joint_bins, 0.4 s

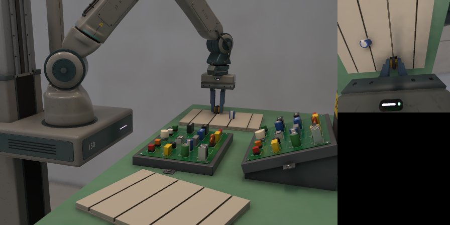R joints -26 34 18 105 -15 43 -39, 442 322 29, 0 0 -100, -100 -2 0, 19. Torso joints 440. Camera 699 -937 327, -32 92 -24, 94 33 1

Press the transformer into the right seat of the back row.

132 118 132 126 132 139 123 1 128
